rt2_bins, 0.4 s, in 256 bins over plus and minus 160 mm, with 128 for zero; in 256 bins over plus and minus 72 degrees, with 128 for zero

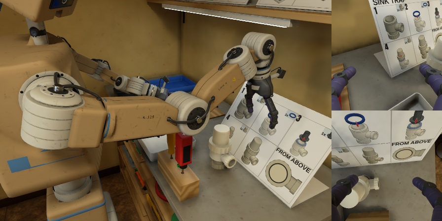R 600 -220 256, 24 -2 -97, -11 -99 0, 88, tips 0 -54 146, 0 50 147. L 515 103 179, 84 -44 -33, -46 -89 1, 103, tips 0 61 146, 0 -59 147. Base. Camera 64 -688 624, 36 81 -47, 91 -41 -1

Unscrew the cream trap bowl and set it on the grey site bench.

0 120 154 113 129 136 120 88 128 129 127 128 127 128 118 99 106 127 127 109 51 128 127 128 128 128 128 128 128 128
